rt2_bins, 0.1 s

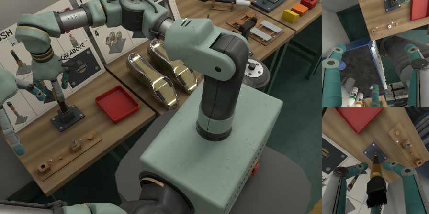R 555 -17 142, 0 0 -100, -7 100 0, 42, tips 0 -29 146, 25 14 146, -25 15 146. L 410 192 336, 0 0 -100, 0 -100 0, 142, tips 0 82 147, 71 -41 147, -71 -41 147. Base. Camera -93 349 895, 36 -51 -78, -83 -56 -1

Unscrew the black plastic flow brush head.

0 128 128 127 128 128 128 178 128 128 128 128 128 128 128 128 128 128 128 128 128 128 128 0 128 128 128 128 128 128 128 128 128 128 128 128
